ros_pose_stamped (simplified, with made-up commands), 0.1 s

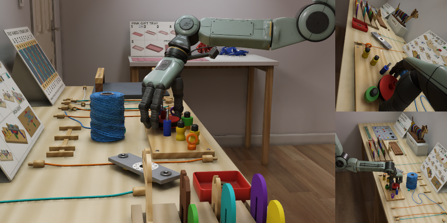R 609 68 46, 0 0 -100, 56 83 0, 90, tips 19 2 149, 31 111 150, 8 111 150, -13 49 79. Camera 514 1228 318, 7 -97 -21, -100 -8 1
pose: {position: {x: 0.6092, y: 0.0685, z: 0.0458}, orientation: {x: -0.294, y: -0.956, z: -0.001, w: 0.000}}
gripper: {position: 0.0902}
thumb: {thumb_x: 0.0194, thumb_y: 0.0015, thumb_z: 0.1487}
index: {index_x: 0.0309, index_y: 0.1106, index_z: 0.1505}
middle: {middle_x: 0.0082, middle_y: 0.1111, middle_z: 0.1501}
ring: {ring_x: -0.0134, ring_y: 0.0486, ring_z: 0.0792}

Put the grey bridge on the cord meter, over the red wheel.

pose: {position: {x: 0.6093, y: 0.0675, z: 0.0601}, orientation: {x: -0.294, y: -0.956, z: -0.001, w: 0.000}}
gripper: {position: 0.0907}
thumb: {thumb_x: 0.0191, thumb_y: 0.0012, thumb_z: 0.1487}
index: {index_x: 0.0309, index_y: 0.1113, index_z: 0.1504}
ring: {ring_x: -0.0134, ring_y: 0.0490, ring_z: 0.0785}
